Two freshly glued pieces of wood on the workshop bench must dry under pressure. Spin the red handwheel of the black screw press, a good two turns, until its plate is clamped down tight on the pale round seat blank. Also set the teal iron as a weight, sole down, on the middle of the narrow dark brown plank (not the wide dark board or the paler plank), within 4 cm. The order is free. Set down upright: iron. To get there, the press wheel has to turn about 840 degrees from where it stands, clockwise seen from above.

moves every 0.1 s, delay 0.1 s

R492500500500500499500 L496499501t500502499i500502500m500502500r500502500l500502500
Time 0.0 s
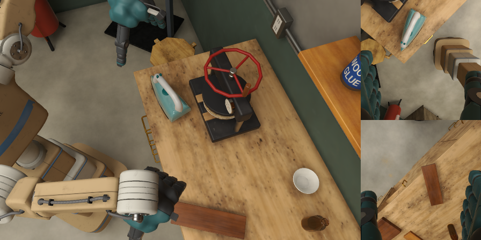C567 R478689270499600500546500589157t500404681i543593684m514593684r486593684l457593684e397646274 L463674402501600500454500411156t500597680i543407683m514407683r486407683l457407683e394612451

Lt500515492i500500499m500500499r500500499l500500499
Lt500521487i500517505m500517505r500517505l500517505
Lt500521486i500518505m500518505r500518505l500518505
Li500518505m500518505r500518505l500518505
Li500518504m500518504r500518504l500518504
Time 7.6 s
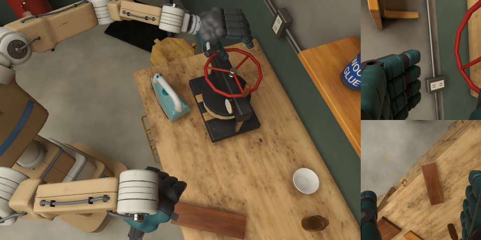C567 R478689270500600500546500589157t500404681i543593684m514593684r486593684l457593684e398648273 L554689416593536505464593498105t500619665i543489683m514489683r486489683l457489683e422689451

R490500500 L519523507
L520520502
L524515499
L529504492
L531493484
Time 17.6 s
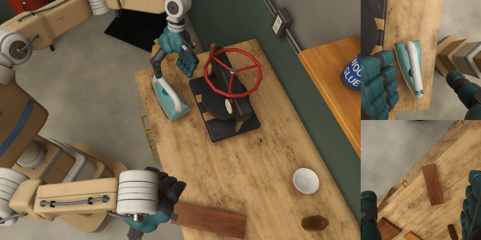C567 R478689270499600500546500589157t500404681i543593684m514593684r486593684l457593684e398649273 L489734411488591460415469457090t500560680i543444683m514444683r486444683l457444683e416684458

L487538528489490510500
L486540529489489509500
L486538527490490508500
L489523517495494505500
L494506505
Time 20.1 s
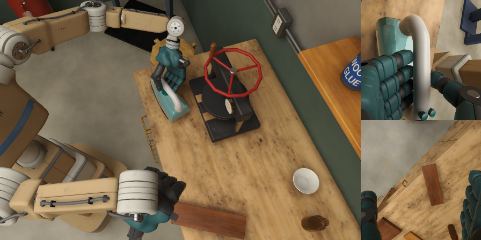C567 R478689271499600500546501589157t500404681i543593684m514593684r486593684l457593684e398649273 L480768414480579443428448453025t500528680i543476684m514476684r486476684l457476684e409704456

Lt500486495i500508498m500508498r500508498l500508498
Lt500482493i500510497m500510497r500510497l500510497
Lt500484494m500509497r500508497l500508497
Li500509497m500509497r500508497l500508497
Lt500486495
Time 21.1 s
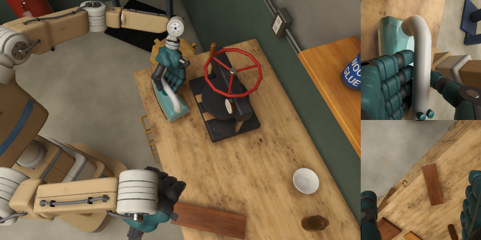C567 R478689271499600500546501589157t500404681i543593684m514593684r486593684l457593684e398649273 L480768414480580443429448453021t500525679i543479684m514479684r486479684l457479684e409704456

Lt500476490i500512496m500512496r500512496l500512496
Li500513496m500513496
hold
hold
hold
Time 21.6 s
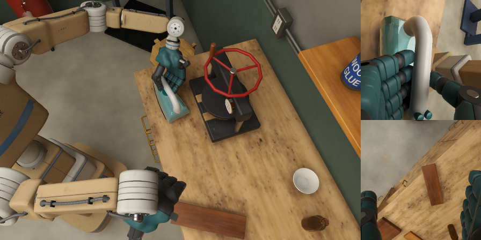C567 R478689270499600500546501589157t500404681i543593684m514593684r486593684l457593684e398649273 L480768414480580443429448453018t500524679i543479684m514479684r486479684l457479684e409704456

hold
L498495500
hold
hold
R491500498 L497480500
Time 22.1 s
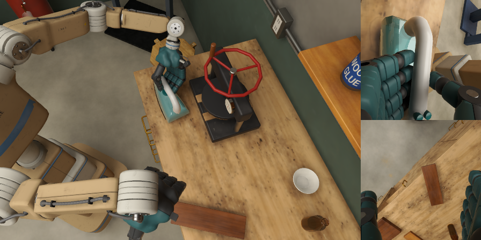C567 R478689271499600500546501589157t500404681i543593684m514593684r486593684l457593684e398649273 L480768414480580443428448453018t500523679i543479684m514479684r486479684l457479684e409704456

R492500494500501499500 L497466498i500513495m500513495
R492500489501502498500 L499457488500498499500
R492501484501502497500 L500457477500495500500
R493501480501503496500 L503469462500493500500i500514494m500514494r500513495l500513495
R495502478501503496500 L505486453500491499500
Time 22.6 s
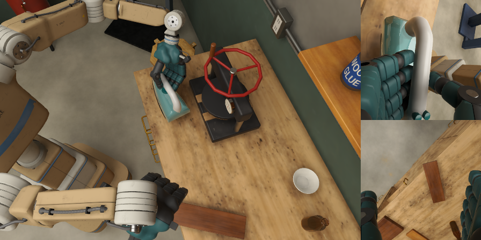C567 R479689265502600500548499588157t500404681i543593684m514593684r486593684l457593684e398650270 L481753407483580442431449449018t500523678i543479684m514479684r486479684l457479684e409696460

R497503476501503497500 L506495449499490499500
R497501476500504497500 L507495450499490500500
R495500476500504496500 L508495451499490500500
R494501475500504495500 L508495450499490499500
R494502474500504496500 L509495449499490499500t500480492
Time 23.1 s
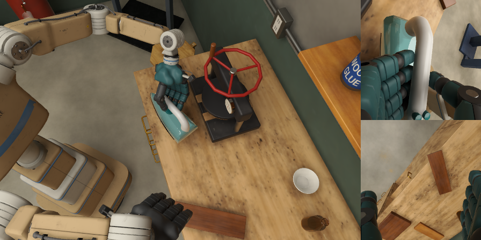C567 R480690250509600501554494584157t500404681i543593684m514593684r486593684l457593684e396656260 L486752376495580440442448436018t500523678i543479684m514479684r486479684l457479684e413708450

R494501476500504497500 L510494449500490499500
R494501480500503497500 L511494450500490499500
R494501484499502497500 L511494451500490499500
R494500489499502498500 L512494451499490499500
R494499494 L513494451499490498500
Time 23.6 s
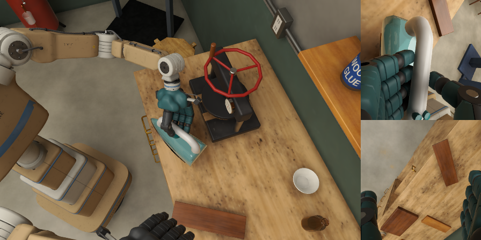C567 R481691240514599500558492581157t500404681i543593684m514593684r486593684l457593684e395659255 L492752351505580440454448428018t500523678i543479684m514479684r486479684l457479684e419720434

R493499497 L514495452500490498500
R493499500 L515494452500490499500
L516494452500490499500
L517494452500490499500
L517495452500490499500
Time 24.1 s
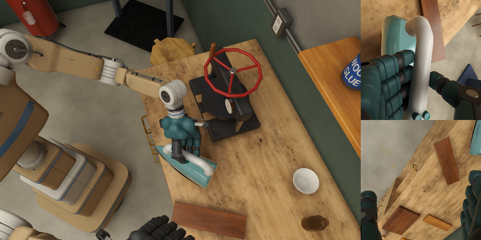C567 R480691238514599500559492580157t500404681i543593684m514593684r486593684l457593684e395659254 L502752324516580442468448420018t500523678i543479684m514479684r486479684l457479684e424729407

L518495452500490498500
L519494453500489498500
L520494454500489498500
L521494454500490498500
L522494454500490499500
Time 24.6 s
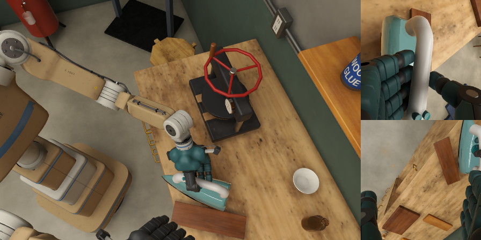C567 R480691238514599499559492580157t500404681i543593684m514593684r486593684l457593684e395659254 L514753298526580446484449416018t500523678i543479684m514479684r486479684l457479684e428726380

L522494455500490499500t500478491i500512496m500512496r500512496l500512496
L522494457500490498500
L519497464500491498500
L515500471500492498500
L509501481500495498500
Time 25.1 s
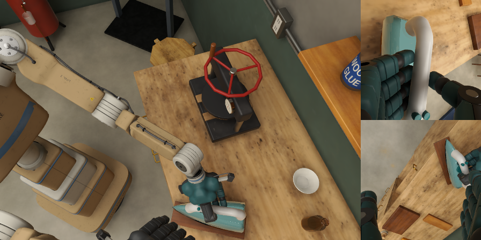C567 R481691238514599499559492580157t500404681i543593684m514593684r486593684l457593684e395660254 L526755275534580451498449414018t500523678i543479684m514479684r486479684l457479684e433711356

L503496493
L498493502500499498500
hold
hold
L495501502
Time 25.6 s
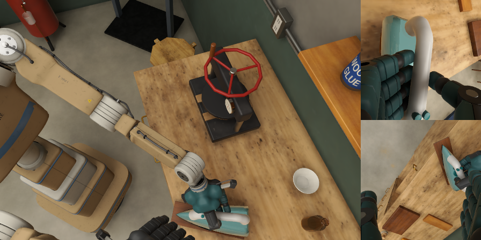C567 R480691239514599500559492580157t500404681i543593684m514593684r486593684l457593684e395660254 L529756271537580453501449414018t500522678i543479684m514479684r486479684l457479684e434705351

L494509502
L493511503
L494506503
L494502503
L494501503
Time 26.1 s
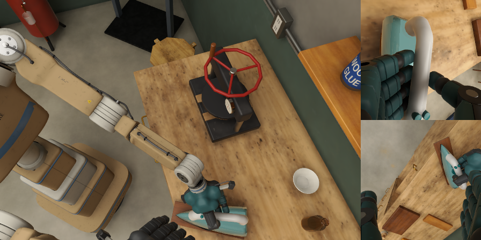C567 R481691238514599500559492580157t500404681i543593684m514593684r486593684l457593684e395659254 L529763271537580453501449414018t500522678i543479684m514479684r486479684l457479684e433706351

hold
R493500501 L494499503
hold
L494499503
L495502502t500483494i500509497m500509497r500509497l500509497
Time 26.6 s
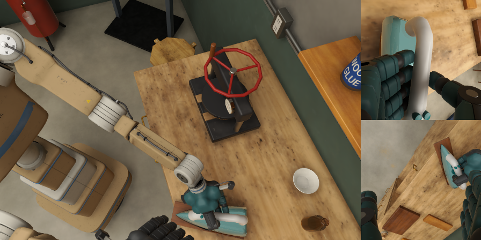C567 R480691238514599500559492580157t500404681i543593684m514593684r486593684l457593684e395660254 L528763271538580453501449414018t500523678i543479684m514479684r486479684l457479684e434705350

L495499502t500494498i500503499m500503499r500503499l500503499
L494495503t500501500i500499500m500499500r500499500l500499500
L494493503t500502500i500497500m500497500r500497500l500497500
Lt500502500i500497500m500497500r500497500l500497500
L494493503t500502500i500497500m500497500r500497500l500497500
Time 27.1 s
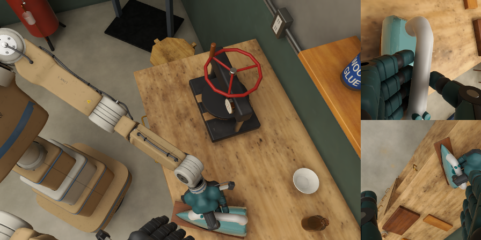C567 R480691238514599500559492580157t500404681i543593684m514593684r486593684l457593684e395659254 L529764271537580453501449414021t500524679i543477684m514477684r486477684l457477684e433705350

L494492503t500506500i500493500m500493500r500493500l500493500
L493487504t500515501i500489500m500487500r500489500l500489500
L492480506t500521501i500485500m500485499r500485500l500485500
L491473507t500522501i500483499m500479498r500487499l500483499
L490467508t500522501i500482499m500481499r500481499l500478499
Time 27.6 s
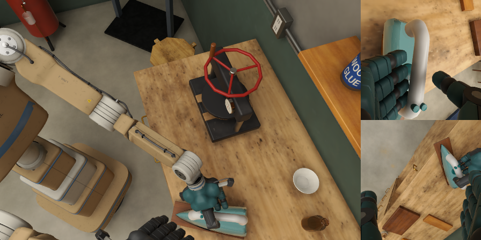C567 R480691238514599500559492580157t500404681i543593684m514593684r486593684l457593684e395659254 L527757273538580453501449414049t500538680i543463684m514463684r486463684l457463684e433708352

L489462508t500520500i500483499m500483499r500483499l500478498
L489466508t500514500i500488500m500488500r500488500l500484499
L493479505l500493500
L497492502l500498500
Lt500502500
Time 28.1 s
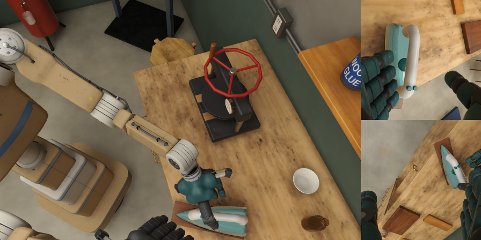C567 R480691239514599500559492580157t500404681i543593684m514593684r486593684l457593684e395659254 L524743277538579453501449414089t500558680i543443683m514443683r486443683l457443683e433711356

hold
L497498500
hold
hold
hold
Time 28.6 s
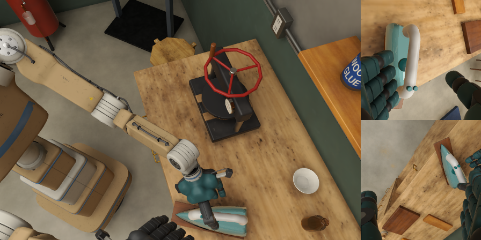C567 R480691239514599500559492580157t500404681i543593684m514593684r486593684l457593684e395659254 L524743277538580453501449414090t500559680i543443683m514443683r486443683l457443683e433711356

hold
hold
hold
hold
hold
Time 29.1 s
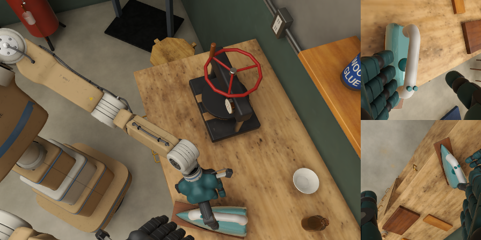C567 R480691239514599500559492580157t500404681i543593684m514593684r486593684l457593684e395659254 L524743277538580453501449414090t500559680i543443683m514443683r486443683l457443683e433711356

hold
hold
hold
hold
hold
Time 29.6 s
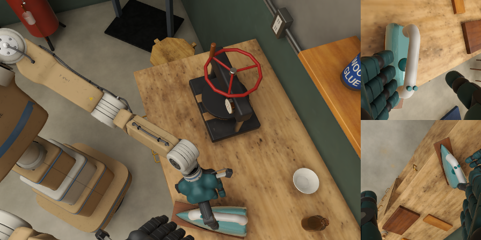C567 R480691239514599500559492580157t500404681i543593684m514593684r486593684l457593684e395659254 L524743277538580453501449414090t500559680i543443683m514443683r486443683l457443683e433711356

done
